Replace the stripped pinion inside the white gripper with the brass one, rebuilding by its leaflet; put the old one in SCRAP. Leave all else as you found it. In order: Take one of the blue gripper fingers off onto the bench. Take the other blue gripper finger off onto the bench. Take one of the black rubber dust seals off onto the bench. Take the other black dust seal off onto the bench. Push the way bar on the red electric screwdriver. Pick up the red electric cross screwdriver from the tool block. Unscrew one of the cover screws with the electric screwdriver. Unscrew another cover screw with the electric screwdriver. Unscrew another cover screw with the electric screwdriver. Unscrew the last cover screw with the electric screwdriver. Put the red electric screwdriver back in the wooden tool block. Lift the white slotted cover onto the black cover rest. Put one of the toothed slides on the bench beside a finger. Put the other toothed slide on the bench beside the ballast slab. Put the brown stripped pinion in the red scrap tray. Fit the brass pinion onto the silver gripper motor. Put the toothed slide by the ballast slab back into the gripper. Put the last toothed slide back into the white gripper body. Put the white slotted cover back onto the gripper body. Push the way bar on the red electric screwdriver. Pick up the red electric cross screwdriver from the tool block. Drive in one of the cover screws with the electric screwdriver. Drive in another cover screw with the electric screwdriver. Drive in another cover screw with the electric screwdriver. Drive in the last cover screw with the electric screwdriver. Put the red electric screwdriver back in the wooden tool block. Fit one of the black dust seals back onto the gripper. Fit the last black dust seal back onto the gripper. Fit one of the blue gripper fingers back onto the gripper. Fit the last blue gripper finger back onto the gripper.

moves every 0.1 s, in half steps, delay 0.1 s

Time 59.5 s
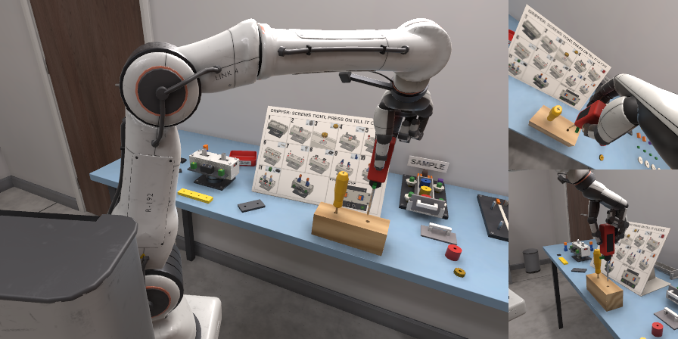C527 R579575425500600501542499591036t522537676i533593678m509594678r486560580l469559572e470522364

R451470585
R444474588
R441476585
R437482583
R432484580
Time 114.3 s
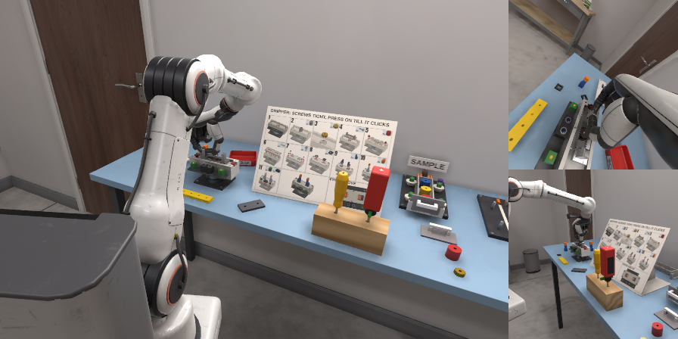C527 R460616510494600503412493547000t524551654i526579656m509561593r486558583l469558575e467531400

R494458498m500502498r499502498
R468458501
R437464505
R412476508
R398488508
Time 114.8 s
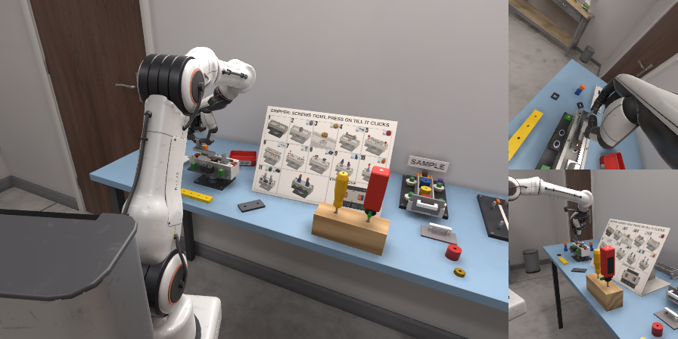C527 R453606511494600503412493547000t524551654i526579656m509563589r486560580l469559573e465530398

R390500508
R392510509
R395522509
R398534508501502503500
R406548506
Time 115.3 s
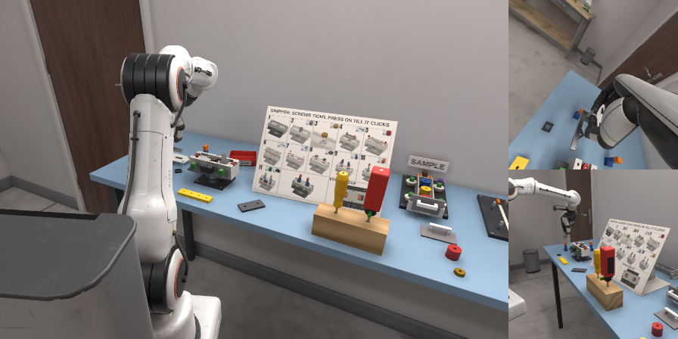C527 R424608514495600503412494547000t524551654i526579656m509563589r486560580l469559573e457530399

R415562507
R435580506
R456588502
R478580500503502502500
R494562498
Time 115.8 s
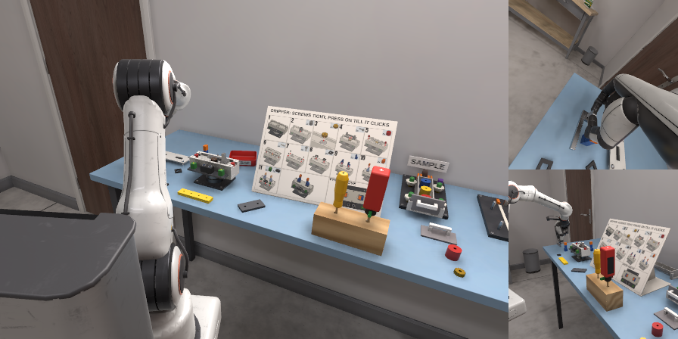C527 R403627516495600502412494548000t524551654i526579656m509563589r486560580l469559573e450534406

R501540498
R504522498
R504506498
hold
hold
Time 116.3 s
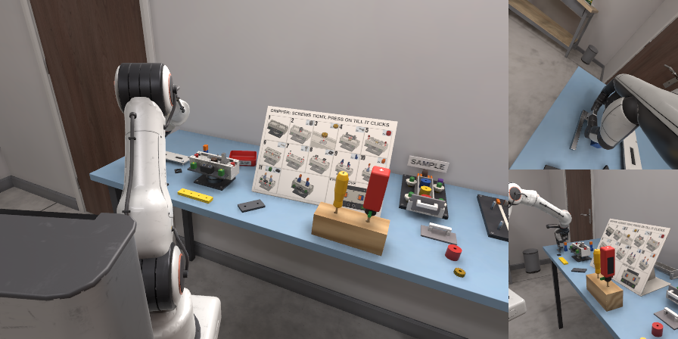C527 R402637516494600503413493548000t524551654i526579656m509563589r486560580l469559573e450535408

Rt501506497i501494497
Rt500500501i500499500
Rt500499500i500501500
Rt500498500i500502500
R501502498t500498500i500502500
Rt500497500i500502500
R501498498t500492500i498510500m500499506r500500504l500499502
Rt500494500i499508500m500498510r500498505l501497508
Rt500497500m500498511r501496506l500499506
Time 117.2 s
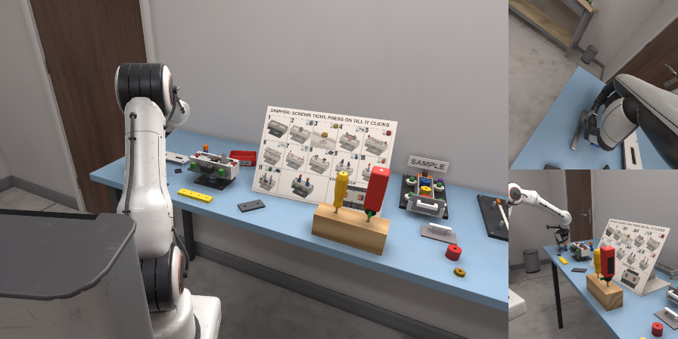C527 R402637516494600503413493548006t524546654i525584657m509563590r486560580l469559573e450536408

Rm499500509r500498508l501499503
Rm499501506l501500502
Rm500500503r500501505l501500502
Rm500500502r500500503l500500502
Rr500500503l500500502
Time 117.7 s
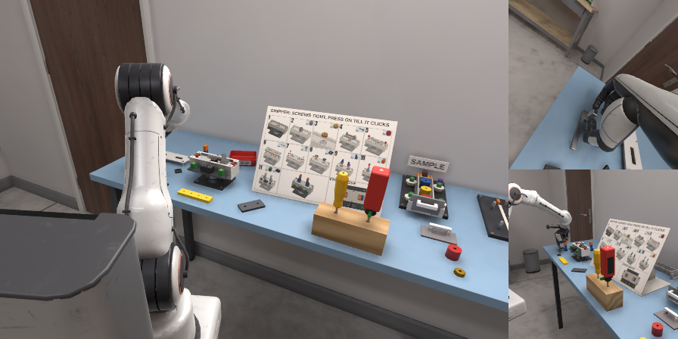C527 R402637516494600503413493548012t524543654i525590657m509561604r486557591l469557580e450536408

Rl500500502
Rl501500502
hold
R501486498l501499501
R501466498l500499501
R509440496
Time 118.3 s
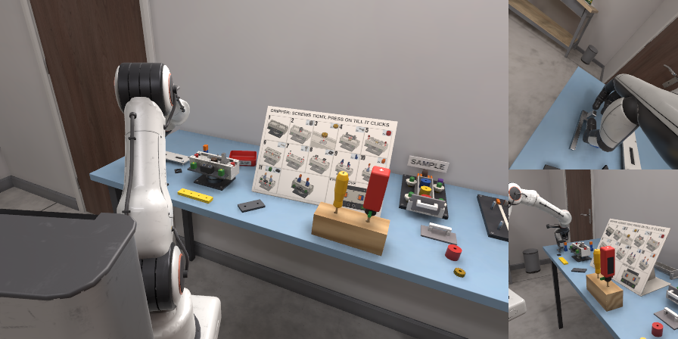C527 R402635516494600503413493548011t524543654i525590657m509561605r486557594l470556584e450535408

R524420492
R547414490l501500501
R571426486
R590444482
R598456480
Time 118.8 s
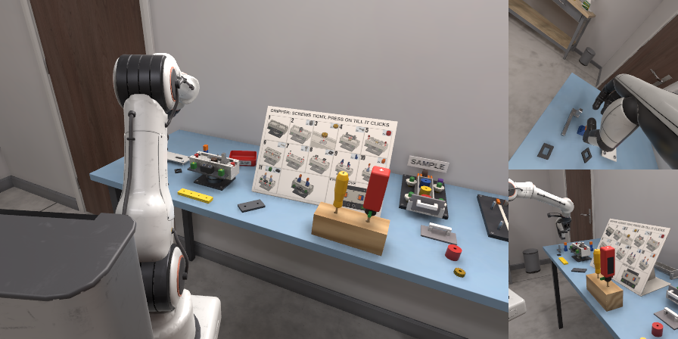C527 R414616514494600504413492548011t524543654i525590657m509561605r486557594l470556585e453531400

R603464480498498499500
R603474480
R604480479
R607484478
R607488478
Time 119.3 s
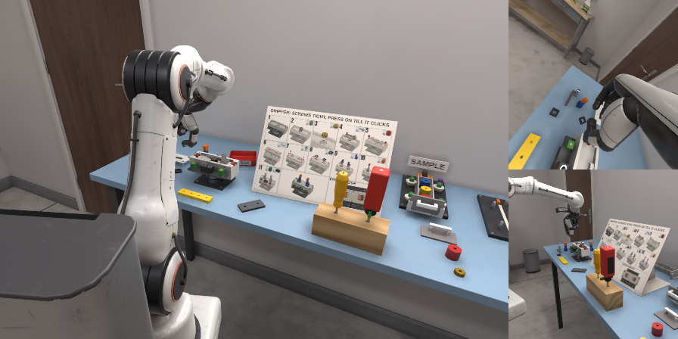C527 R441608509493600505413492548011t524543654i525590657m509561605r486557594l470556585e461528394

R609492477497498498500
R609498477
R608504479
R595512482
R571520486
